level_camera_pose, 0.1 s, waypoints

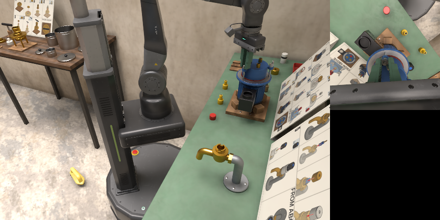R 278 472 865, 0 100 -1, -45 1 89, 14. Base. Camera 1459, -4 61 79, 100 6 0
R570618466500600499455501589014 B500500500

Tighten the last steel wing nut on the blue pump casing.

R570618466500600500456500590039
